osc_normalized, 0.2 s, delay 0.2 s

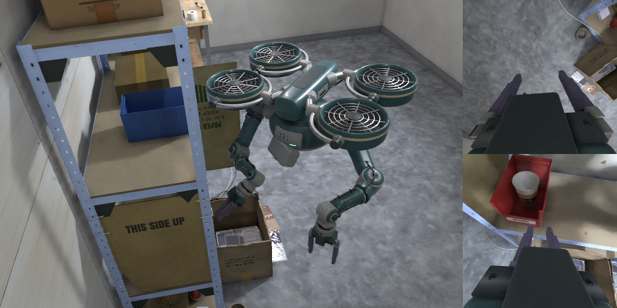R 427 -157 149, 58 -46 -68, -64 -77 -3, 27. L 396 295 164, 0 0 -100, 0 -100 0, 80. Camera 1305 631 1379, -62 -49 -61, -58 81 -6

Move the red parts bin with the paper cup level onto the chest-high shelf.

[0.133, -0.122, 0.004, -0.001, 0.002, -0.051, 0.33, 0.000, 0.000, 0.000, 0.000, 0.000, 0.000, -1.00]
